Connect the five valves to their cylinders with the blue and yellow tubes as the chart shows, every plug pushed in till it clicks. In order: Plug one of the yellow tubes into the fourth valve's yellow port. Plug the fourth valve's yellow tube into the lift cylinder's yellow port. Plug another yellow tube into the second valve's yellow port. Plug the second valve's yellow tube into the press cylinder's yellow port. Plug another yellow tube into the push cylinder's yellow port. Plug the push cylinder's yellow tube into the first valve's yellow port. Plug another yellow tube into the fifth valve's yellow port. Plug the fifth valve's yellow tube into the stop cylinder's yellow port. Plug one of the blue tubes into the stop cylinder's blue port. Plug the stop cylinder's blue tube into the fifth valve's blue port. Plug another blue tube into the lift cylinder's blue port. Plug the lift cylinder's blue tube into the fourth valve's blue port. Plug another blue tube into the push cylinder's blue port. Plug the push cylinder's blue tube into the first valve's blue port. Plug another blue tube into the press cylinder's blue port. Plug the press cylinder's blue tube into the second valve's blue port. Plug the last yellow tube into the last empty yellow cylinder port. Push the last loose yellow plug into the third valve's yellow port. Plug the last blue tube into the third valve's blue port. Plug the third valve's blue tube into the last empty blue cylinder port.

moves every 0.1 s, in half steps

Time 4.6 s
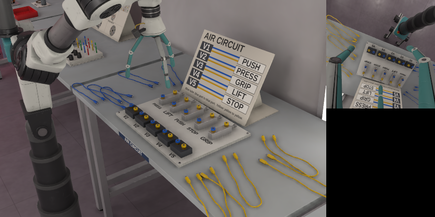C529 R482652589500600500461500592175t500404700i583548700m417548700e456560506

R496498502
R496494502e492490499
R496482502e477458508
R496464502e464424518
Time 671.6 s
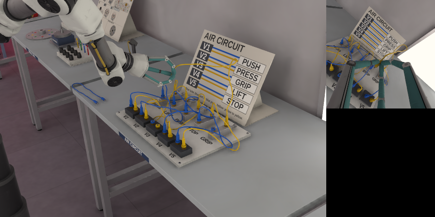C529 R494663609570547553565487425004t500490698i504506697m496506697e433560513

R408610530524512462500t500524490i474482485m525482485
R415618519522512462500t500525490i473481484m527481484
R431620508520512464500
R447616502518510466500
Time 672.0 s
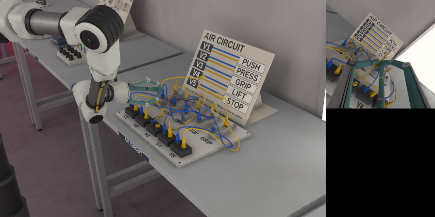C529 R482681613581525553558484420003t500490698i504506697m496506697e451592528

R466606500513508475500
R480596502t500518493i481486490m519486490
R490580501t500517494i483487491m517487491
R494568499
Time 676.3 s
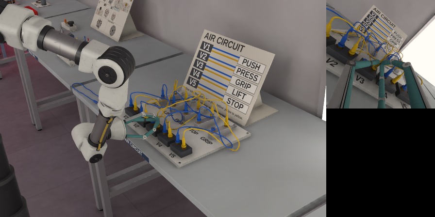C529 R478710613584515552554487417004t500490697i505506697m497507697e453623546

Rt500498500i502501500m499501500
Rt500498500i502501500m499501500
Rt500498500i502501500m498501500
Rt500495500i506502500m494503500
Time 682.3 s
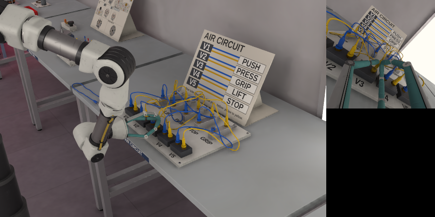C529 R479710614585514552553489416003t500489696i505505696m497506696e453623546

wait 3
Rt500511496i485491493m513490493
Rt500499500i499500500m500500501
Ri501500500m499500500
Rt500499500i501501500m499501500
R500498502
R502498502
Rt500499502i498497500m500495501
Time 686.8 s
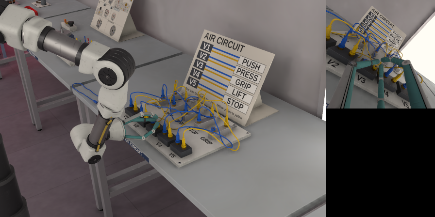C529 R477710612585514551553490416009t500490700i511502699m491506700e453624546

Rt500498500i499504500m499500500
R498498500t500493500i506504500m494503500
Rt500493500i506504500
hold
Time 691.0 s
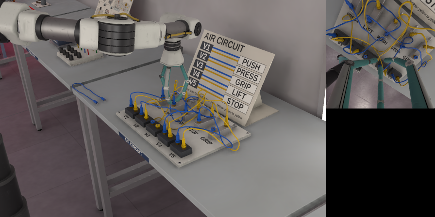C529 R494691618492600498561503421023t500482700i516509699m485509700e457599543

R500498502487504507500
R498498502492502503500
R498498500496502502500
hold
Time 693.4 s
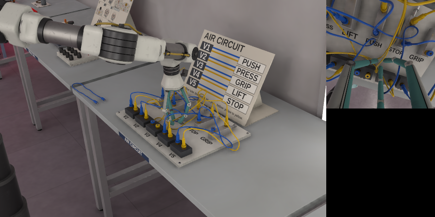C529 R496714618500600500537500407017t500486700i513507699m487508700e457606545

Rt500505500i496498500m504497500
Rt500505500i496498500m504497500
Rt500505500i496498500m505497500
Rt500505500i496498500m505498500
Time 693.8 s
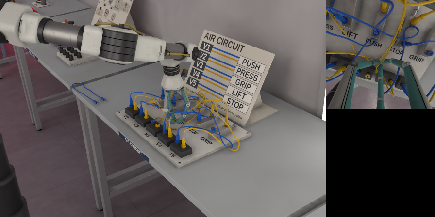C529 R496714618500600500537500407005t500492700i508505699m492504700e457606545

Rt500506500i496497500m505497500
Rt500506500i496497500m506497499
Rt500507499i495497500m507496499
Ri494496499m508495498
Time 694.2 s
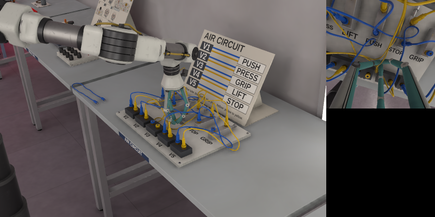C529 R496714618500600500537500407001t500495701i506504701m493505701e457606545

Ri493495499
Rt500506498i494496498m507495497
Rt500511496i489493495m512492494
Rt500515494i484490492m517489492
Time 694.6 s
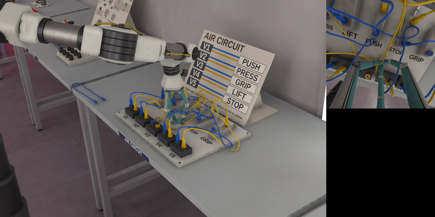C529 R496714618500600500537500407000t500496701i504504701m495504701e457606545

Rt500516493i483489491m519488491
hold
Rt500515494
hold
hold
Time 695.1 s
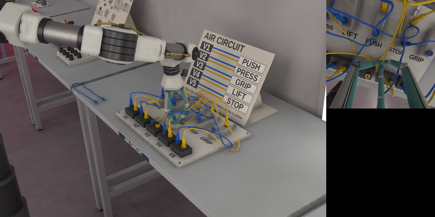C529 R496714618500600500537500407000t500497700i503504700m496505701e457606545

R496484500
R496472500
R494452501
R492440501
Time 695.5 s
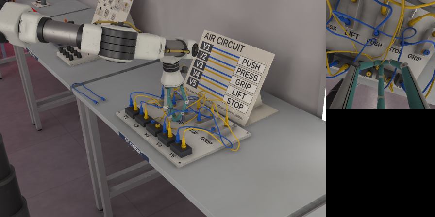C529 R496710618500600500537500407000t500497700i503504700m496505701e457604544

R492428501
R492422499
R494420497
R497418494
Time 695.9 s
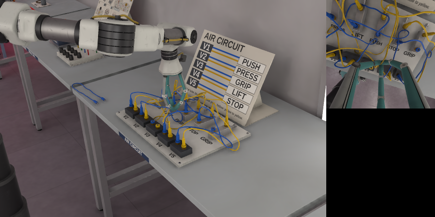C529 R495698618501600500537500407000t500497700i503504700m496505701e457599541

R499422492
R503428490
R503438490
R503444490
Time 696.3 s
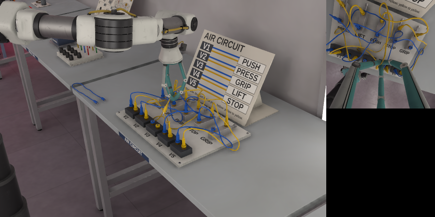C529 R496687616501600500537500407000t500497700i503504700m496505701e456594539

R503454492
R501460494
R501470494
R500478496
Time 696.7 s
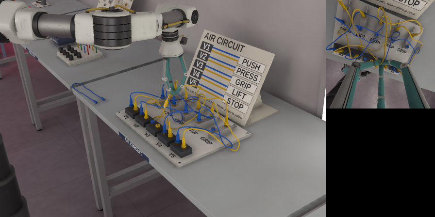C529 R497681615500600500537500407000t500497700i503504700m496505701e456592537

hold
hold
hold
R496496500
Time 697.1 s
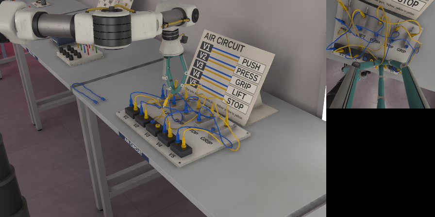C529 R497680615500600500537500407000t500497700i503504700m496505701e455592537

hold
hold
R498496496
R506490487
R515484473
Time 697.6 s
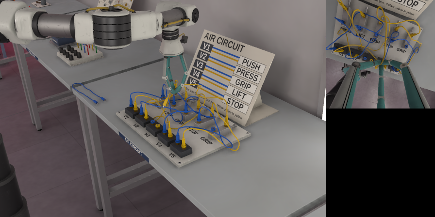C529 R497680615500600500537500407000t500497700i503504700m496505701e455591537

R527474455500494500500
R539466438500488500500
R549462421500482500500
R552462409500478500500
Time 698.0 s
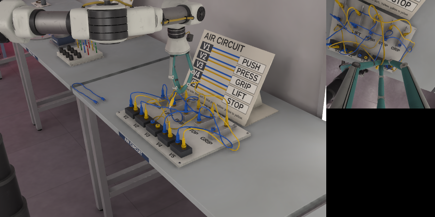C529 R503676606500600500541500409000t500497700i503504700m496505701e453586533

R551468401500474500500
R550476395500470500500e479464470
R544486392500468500500e477468469
R540496390500466500500e479476472
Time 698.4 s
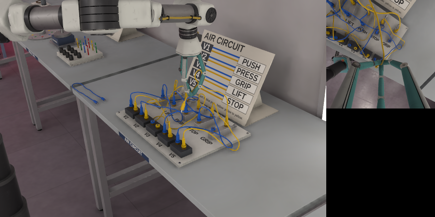C529 R512672590500600500555500417000t500497700i503504700m495505701e450578528

R537504385500464498500
R535508385500464498500
R531516385500464500500
R531522387500464500500
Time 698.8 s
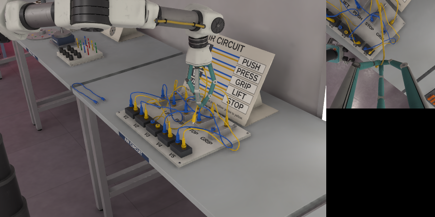C529 R518674571500600500571500429000t500497700i503504700m495505701e446573523

R528536392500462500500
R525548398498462498500
R520566408498462498500
R517578415498464498500
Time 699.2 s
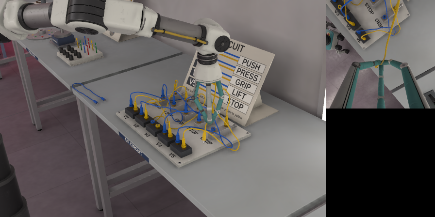C529 R523681554500600500584500446000t500497700i503504700m495505701e445574521

R515586423500466500500
R514592429500468500500
R511596437500470498500
R510600449498472498500
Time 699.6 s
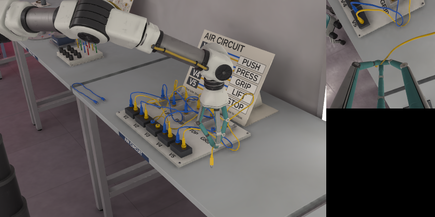C529 R526697542499600501593501463000t500497700i503504700m495505701e447581523

R507600469498474498500
R505600491498478498500
R505592509
R502580518
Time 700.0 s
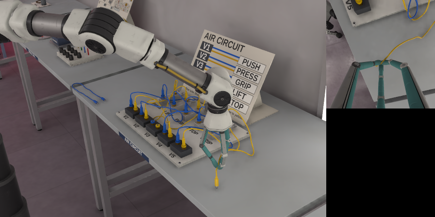C529 R527714538500600500597500475000t500497700i503504700m495505701e451590528

R502564522
R500552522500498500500
R500538520
R498526514
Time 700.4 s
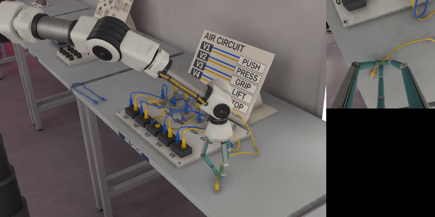C529 R528724542500600500597500476000t500497700i503504700m495505701e454598534

R497512510
hold
R494498503
hold
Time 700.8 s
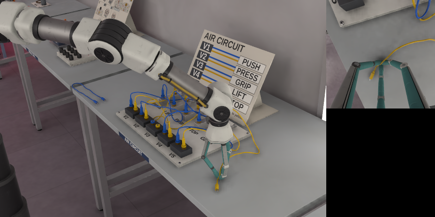C529 R529726543500600500597500476000t500497700i503504700m495505701e454599535

hold
Rt500512495i488491493m514490492
Rt500498498i500498497m502497496
Rt500483499i514506499m487505498
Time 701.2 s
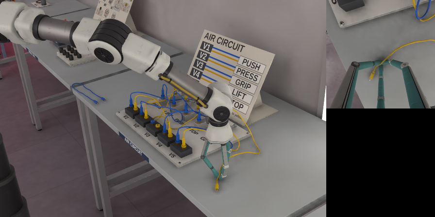C529 R529726543500600500597500476000t500494699i505504699m494504699e454599535

Rt500478500i519509500m482508500
Rt500481500i517509501m483509501
Rt500493500m492505500
Ri502501500
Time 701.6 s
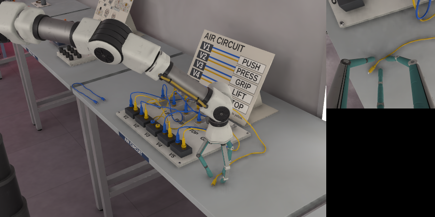C529 R529726543500600500597500476041t500473699i523513699m477513699e454599535

hold
R496496500
R500496498
R504496498
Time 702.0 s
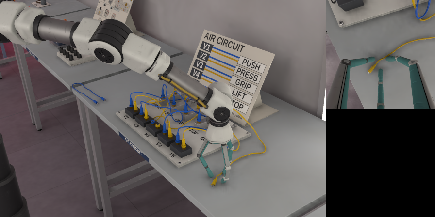C529 R529726543500600500597500476041t500474699i523513699m477513699e454600535

R508496499
R506490499
R502482498
R498468498
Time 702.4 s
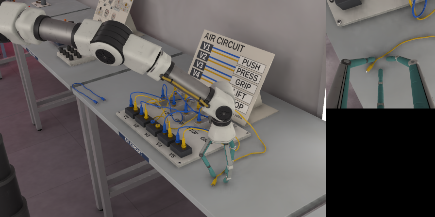C529 R531725542500600500597500476040t500474699i523513699m477513699e454601536

R494454495
R491442491498498500500
R486432484494496501500
R483430476490494503500t500505500i496498500m504498500
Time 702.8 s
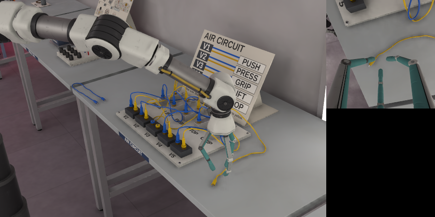C529 R530717541500600499597500477040t500474699i523513699m477513699e453595532

R481432470486490502500
R479440468485490504500t500505500i496498500
R481448470486490502500t500504500i496498500m503498500
R483456474488492503500m503498500
